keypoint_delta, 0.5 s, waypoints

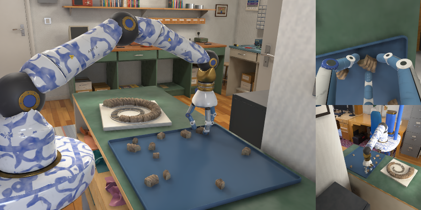R 175 415 980, 0 100 0, 93 0 -36, 43, tips 0 -30 147, 25 14 147, -25 15 147. Base. Camera 441, 1 32 95, 100 -2 0

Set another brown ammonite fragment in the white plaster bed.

R501503500509500496490499503t500506500i495497500m505497500 B500500500
